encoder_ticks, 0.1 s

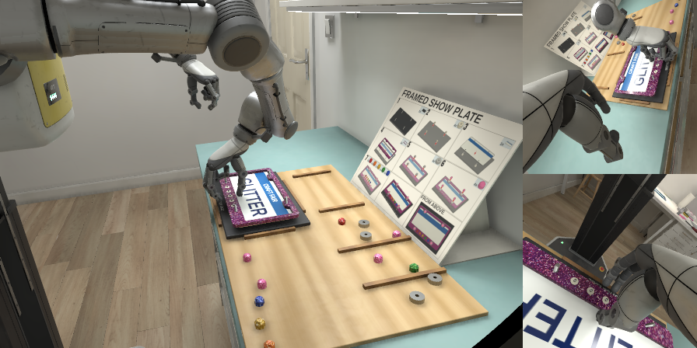R joints 91 7 -124 65 -30 65 45, 448 95 48, 3 -1 -100, -100 1 -3, 38, tips 14 22 134, 26 76 135, 6 76 135, -11 45 66. L joints -19 96 2 138 83 -37 -1, 431 387 211, 0 0 -100, -71 71 0, 18, tips 16 -27 122, 17 -75 124, 7 -47 80, -11 -43 72. Torso joints 790. Base. Camera 364 -862 500, 17 91 -39, 98 -21 -7
3081,2122,642,2791,1705,2785,2565,38,14,22,134,26,76,135,6,76,135,-11,45,66,1828,3143,2069,3613,2990,1628,2034,18,16,-27,122,17,-75,124,7,-47,80,-11,-43,72,790,0,0,2048

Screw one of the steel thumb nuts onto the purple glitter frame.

3088,2128,645,2802,1705,2785,2569,36,14,24,134,26,77,135,6,76,135,-11,44,70,1827,3143,2069,3613,2990,1628,2034,18,15,-27,122,17,-74,124,6,-47,81,-11,-43,72,790,0,0,2048
